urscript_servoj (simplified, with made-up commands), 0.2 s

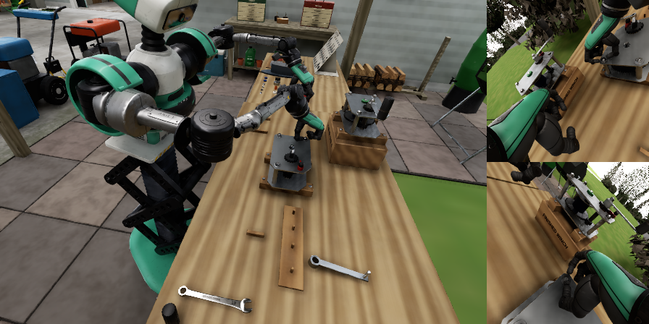R joints 92 5 -88 81 59 -64 47, 522 164 959, 0 0 -100, 82 57 0, 11, tips 16 29 106, 21 66 107, 6 44 76, -10 41 68, -21 40 61. L joints 77 97 -65 118 94 -57 1, 445 375 1023, 0 0 -100, -94 34 0, 21, tips 17 -22 107, 17 -72 108, 6 -44 74, -10 -40 66, -22 -39 59. Torso joints 256. Base. Camera 547 -632 1447, -24 74 -62, 94 35 5
right: servoj([1.6001, 0.0887, -1.5357, 1.4106, 1.0314, -1.1136, 0.8149])
right: rq_move(225)
right: set_thumb([0.016, 0.029, 0.106])
right: set_index([0.021, 0.066, 0.107])
right: set_middle([0.006, 0.044, 0.076])
right: set_ring([-0.010, 0.041, 0.068])
right: set_little([-0.021, 0.040, 0.061])
left: servoj([1.3524, 1.7004, -1.1361, 2.0529, 1.6465, -0.9973, 0.0167])
left: rq_move(199)
left: set_thumb([0.017, -0.022, 0.107])
left: set_index([0.017, -0.072, 0.108])
left: set_middle([0.006, -0.044, 0.074])
left: set_ring([-0.010, -0.040, 0.066])
left: set_little([-0.022, -0.039, 0.059])
set_torso([0.256])
set_base([0.000, 0.000, 0.0000])

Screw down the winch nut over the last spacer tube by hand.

right: rq_move(236)
right: set_thumb([0.005, 0.031, 0.106])
right: set_index([0.030, 0.061, 0.107])
right: set_middle([0.006, 0.044, 0.075])
right: set_ring([-0.010, 0.041, 0.067])
left: rq_move(200)
left: set_index([0.016, -0.072, 0.108])
left: set_little([-0.021, -0.039, 0.059])
set_base([0.000, 0.000, -0.0004])
